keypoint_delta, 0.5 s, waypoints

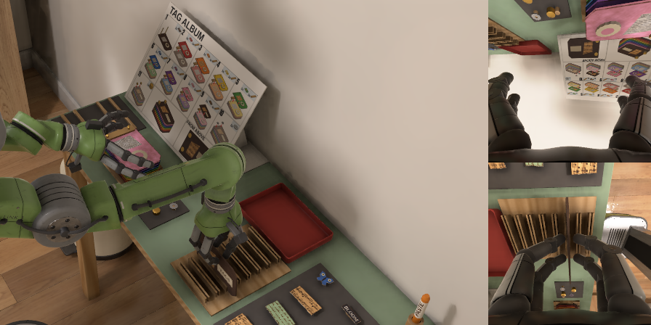R 29 1146 911, 0 100 0, -81 0 -59, 10, tips 19 -13 147, 18 13 147, -18 13 147, -18 -14 147. L -161 1079 1152, 84 41 37, -41 0 91, 126, tips 19 89 137, 18 -89 137, -18 -89 137, -18 89 137. Base. Camera 1239, 5 70 72, 100 -8 0

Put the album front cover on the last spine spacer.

R501500500492500495508500507t500507500i500492500m500491500r500507500 L500500500502500496498500504t500500500i500501500m500500500r500500500 B500500500
